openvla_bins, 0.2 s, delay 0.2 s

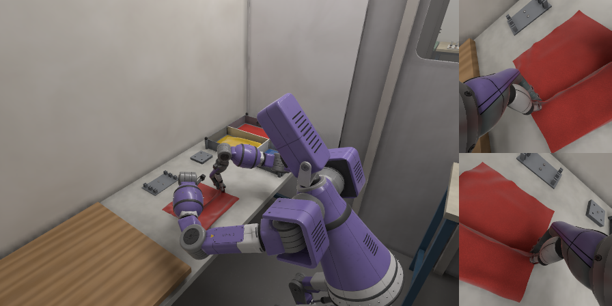R -43 184 1462, 33 91 26, -70 5 71, 0, tips 15 42 125, 21 53 126, 3 50 125, -13 47 122. L -173 286 1302, 36 89 29, 75 -9 -66, 0, tips 15 -40 125, 21 -50 126, 4 -50 126, -12 -47 122. Base. Camera 1760, -2 -85 -52

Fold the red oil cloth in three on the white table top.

125 130 132 124 133 125 0 128 128 128 128 128 128 128 128 128 128 128 128 124 130 132 124 130 123 0 128 128 128 128 128 128 128 128 128 128 128 128 128 128 128
